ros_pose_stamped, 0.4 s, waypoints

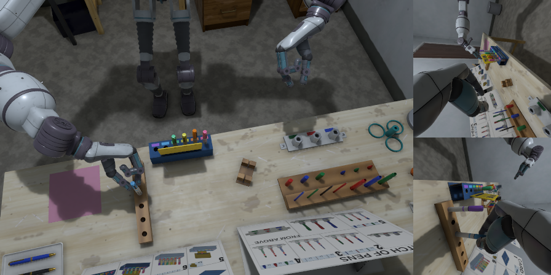R 864 -8 126, 62 34 -71, -48 88 0, 0, tips 21 41 153, 24 69 155, 9 55 86. L 600 481 272, 75 18 -64, -24 97 0, 8, tips 22 -38 154, 23 -78 155, 9 -54 93. Base. Camera 1138 203 987, -44 1 -90, 1 100 1
right_pose: {position: {x: 0.8644, y: -0.0082, z: 0.1264}, orientation: {x: -0.229, y: 0.895, z: 0.095, w: 0.371}}
right_gripper: {position: 0.0003}
right_thumb: {thumb_x: 0.0214, thumb_y: 0.0414, thumb_z: 0.1528}
right_index: {index_x: 0.0244, index_y: 0.0694, index_z: 0.1548}
right_middle: {middle_x: 0.0089, middle_y: 0.0547, middle_z: 0.0856}
left_pose: {position: {x: 0.5998, y: 0.4809, z: 0.2722}, orientation: {x: -0.108, y: 0.899, z: 0.049, w: 0.421}}
left_gripper: {position: 0.0078}
left_thumb: {thumb_x: 0.0216, thumb_y: -0.0380, thumb_z: 0.1536}
left_index: {index_x: 0.0233, index_y: -0.0781, index_z: 0.1548}
left_middle: {middle_x: 0.0089, middle_y: -0.0541, middle_z: 0.0932}
base: {forward: 0.0000, left: 0.0000, turn_left: 0.000}

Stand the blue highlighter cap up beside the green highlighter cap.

right_pose: {position: {x: 0.8644, y: -0.0082, z: 0.1323}, orientation: {x: -0.229, y: 0.895, z: 0.094, w: 0.372}}
right_gripper: {position: 0.0000}
right_thumb: {thumb_x: 0.0244, thumb_y: 0.0665, thumb_z: 0.1434}
right_index: {index_x: 0.0294, index_y: 0.0442, index_z: 0.1438}
right_middle: {middle_x: 0.0089, middle_y: 0.0548, middle_z: 0.0797}
left_gripper: {position: 0.0075}
left_thumb: {thumb_x: 0.0218, thumb_y: -0.0380, thumb_z: 0.1536}
left_index: {index_x: 0.0230, index_y: -0.0780, index_z: 0.1548}
left_middle: {middle_x: 0.0089, middle_y: -0.0542, middle_z: 0.0934}
